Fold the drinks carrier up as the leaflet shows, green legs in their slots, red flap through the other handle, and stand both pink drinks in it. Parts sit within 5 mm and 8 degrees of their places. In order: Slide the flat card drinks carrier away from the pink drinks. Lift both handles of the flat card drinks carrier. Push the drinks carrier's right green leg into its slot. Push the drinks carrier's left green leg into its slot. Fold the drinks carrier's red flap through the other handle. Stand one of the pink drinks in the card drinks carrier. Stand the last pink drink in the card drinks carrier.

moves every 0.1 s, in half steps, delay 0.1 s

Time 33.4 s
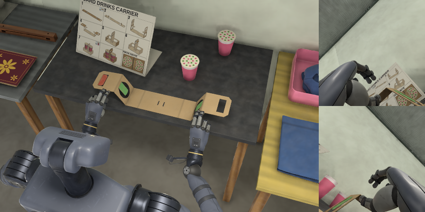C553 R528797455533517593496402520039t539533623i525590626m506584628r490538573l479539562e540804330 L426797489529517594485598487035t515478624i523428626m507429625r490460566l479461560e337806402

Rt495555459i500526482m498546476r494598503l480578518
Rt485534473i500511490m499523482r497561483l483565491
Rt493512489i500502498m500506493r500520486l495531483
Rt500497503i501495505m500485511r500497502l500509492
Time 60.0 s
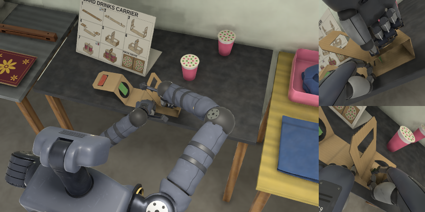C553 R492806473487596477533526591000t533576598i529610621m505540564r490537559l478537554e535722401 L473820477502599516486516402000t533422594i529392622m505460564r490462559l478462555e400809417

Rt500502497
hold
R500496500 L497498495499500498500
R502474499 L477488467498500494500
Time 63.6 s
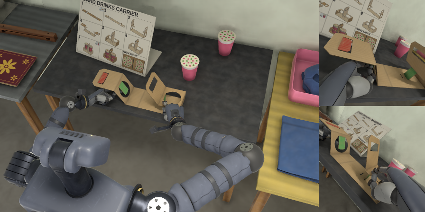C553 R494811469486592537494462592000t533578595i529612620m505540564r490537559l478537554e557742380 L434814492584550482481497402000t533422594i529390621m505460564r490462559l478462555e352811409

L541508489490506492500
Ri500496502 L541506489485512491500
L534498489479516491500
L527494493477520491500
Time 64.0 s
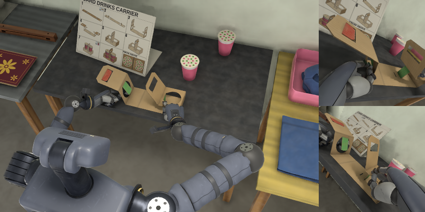C553 R494811469486592537494462592000t533578595i529611621m505540564r490537559l478537554e557742380 L442814490586544472474489404000t533422594i529390621m505460564r490462559l478462554e356811411

Ri499495501 L521486494480520493500
L516474498485510498500
L510460497490500503500
L509452496498492507500i501501501
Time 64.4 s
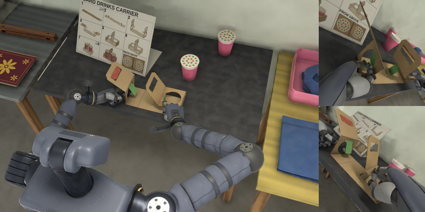C553 R494811469486592537494462592000t533578595i529611621m505540564r490537559l478537554e557742380 L446810488583536459465477409000t533422594i528390621m505460564r490462559l478462554e359809417

L513452493501486510500
Ri499495502 L522456490501482510500
L533460485498482509500
L545468482498486509500i501500500
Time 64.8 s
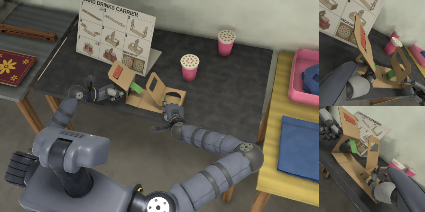C553 R494811469486592537494462592000t533578595i529611621m505540564r490537559l478537554e557742380 L449800486585542468477474406000t533422594i528390622m505460564r490462559l478462554e358807419

L553478482503490512500
Ri500494502 L554490484506496517500
L546498488510500524500i501500500
L539504490512502530500
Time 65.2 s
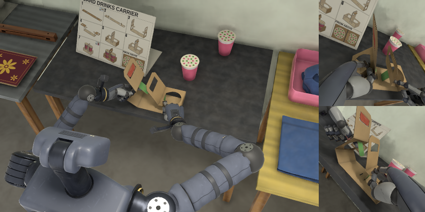C553 R494811469486592537494462592000t533578595i529610621m505540564r490537559l478537554e557742380 L460797483581552474486475404000t533422594i528390622m505460564r490462559l478462554e365806423

L531508492512504532500
L525508493511508534500i502500499
L521508493511510534500
Ri500494502 L515508496509514533500
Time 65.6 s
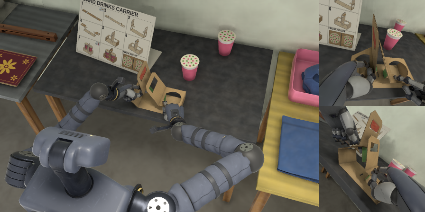C553 R494811469486592537494462592000t533578595i529610621m505540564r490537559l478537554e557742380 L466799481565572477487480403000t533422594i529390621m505460564r490462559l478462554e371802430

L514510498506516531500
L512510499506518531500i501501501
L512510497506518531500
L514510498504516532500
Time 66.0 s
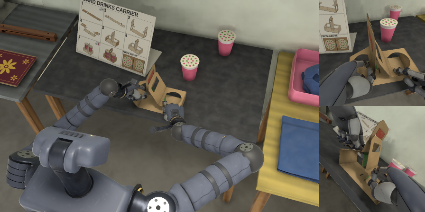C553 R494811469486592537494462592000t533578595i529610621m505540564r490537559l478537554e557742380 L467802481543587475481481404000t533422594i529389621m505460564r490462559l478462554e377795437

Ri499495503 L514512498505516534500i501502501
L514512498503516534500
L513510501502516532500i500502501
Ri500493502 L513510501502514532500
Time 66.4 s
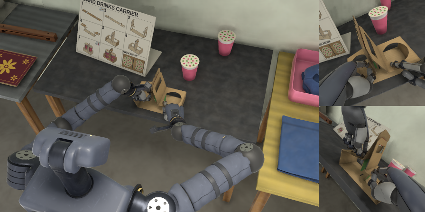C553 R494810469486592537494462592000t533578595i528610622m505540564r490537559l478537554e557742380 L469804480516595474475478406000t533422594i529390621m505460564r490462559l478462554e385788443

Ri500492502 L512512499500512533500e537456521
L508508500499506521500i501501500
Ri500495501 Li501500500
Ri500496501 L500502500500502500500i501500499
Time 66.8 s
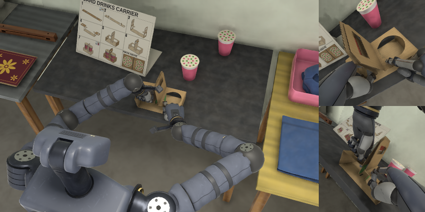C553 R494810469486592537494462592000t533578595i529609622m505540564r490537559l478537554e557742380 L470806480497596474473474407000t533422594i528391622m505460564r490462559l478462554e393780446

hold
L500500500
Ri499496501
Li501499500
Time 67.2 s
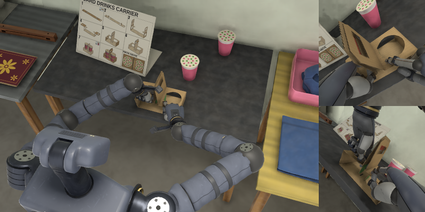C553 R494811469486592537494462592000t533578595i529610621m505540564r490537559l478537554e557742380 L470806480497596474472474408000t533422594i528391621m505460564r490462559l478462554e392780446

hold
Ri500495502 L504502501
L508502498e502490506
Li502499500
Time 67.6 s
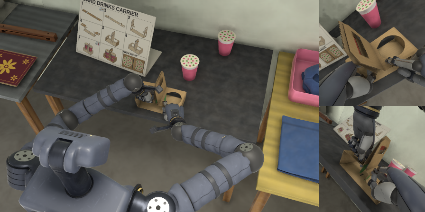C553 R494811469486592537494462592000t533578595i529610621m505540564r490537559l478537554e557742380 L471806480497596474472474408000t533422594i528391621m505460564r490462559l478462554e393780446

hold
L502500499500500500500
hold
hold
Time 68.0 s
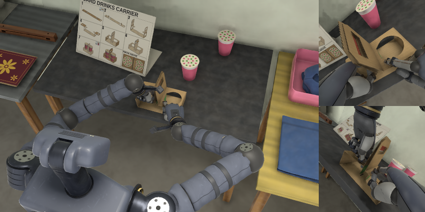C553 R494811469486592537494462592000t533578595i529610621m505540564r490537559l478537554e557742380 L471806480497596474473474407000t533422594i529390621m505460564r490462559l478462554e393779447

L502502501i501500500
L504504501e499490504
L504502499e497490505
Le499494502
L502502499i500500499
